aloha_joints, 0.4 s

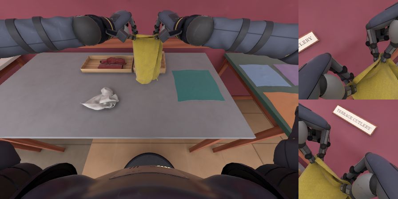R joints 109 41 -98 112 30 -43 81, 623 -34 329, 58 33 -74, 67 32 67, 0, tips 15 35 125, 24 49 125, 6 49 124, -10 43 56, -22 41 51. L joints 115 46 -105 112 31 -37 83, 624 67 328, 58 -33 -75, -67 32 -66, 1, tips 16 -34 125, 25 -50 126, 7 -50 126, -10 -43 56, -22 -42 51. Torso joints 621. Base. Head 0 54. Camera 123 0 522, 58 0 -81, 0 -100 0
[2.002, 0.798, -1.836, 1.963, 0.537, -0.640, 1.445, 0.01, 0.016, -0.034, 0.125, 0.025, -0.050, 0.126, 0.007, -0.050, 0.126, -0.010, -0.043, 0.056, -0.022, -0.042, 0.051, 1.900, 0.720, -1.708, 1.947, 0.531, -0.743, 1.412, 0.00, 0.015, 0.035, 0.125, 0.024, 0.049, 0.125, 0.006, 0.049, 0.124, -0.010, 0.043, 0.056, -0.022, 0.041, 0.051, 0.621, 0.000, 0.000, 0.000, -0.001, 0.950]

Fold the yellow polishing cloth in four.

[2.001, 0.801, -1.837, 1.965, 0.537, -0.638, 1.444, 0.00, 0.017, -0.049, 0.120, 0.022, -0.043, 0.124, 0.006, -0.043, 0.123, -0.010, -0.043, 0.055, -0.022, -0.042, 0.050, 1.899, 0.721, -1.709, 1.949, 0.531, -0.743, 1.411, 0.00, 0.016, 0.050, 0.120, 0.022, 0.044, 0.123, 0.006, 0.046, 0.123, -0.010, 0.043, 0.056, -0.021, 0.041, 0.052, 0.621, 0.000, 0.000, 0.000, -0.001, 0.949]
